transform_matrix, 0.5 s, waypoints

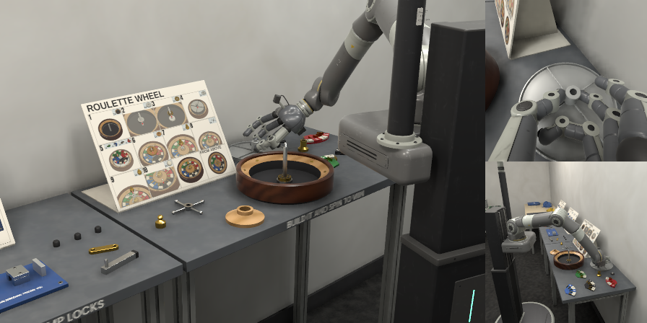R 723 93 35, 18 77 -61, 98 -19 6, 20, tips 0 -12 175, 30 60 178, 0 31 179, -30 -25 119. Base. Camera -1041 952 701, 85 -39 -35, -41 -91 0
matrix: 0.072 0.980 0.185 0.723 0.605 -0.190 0.773 0.093 0.793 0.056 -0.607 0.035; gripper: 0.020; thumb: 0.000 -0.012 0.175; index: 0.030 0.060 0.178; middle: 0.000 0.031 0.179; ring: -0.030 -0.025 0.119
base: 0.000 0.000 0.000

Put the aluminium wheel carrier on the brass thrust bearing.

matrix: 0.071 0.981 0.182 0.723 0.604 -0.188 0.775 0.093 0.794 0.055 -0.606 0.064; gripper: 0.005; thumb: 0.000 0.004 0.168; middle: 0.000 0.014 0.174; ring: -0.030 -0.025 0.120
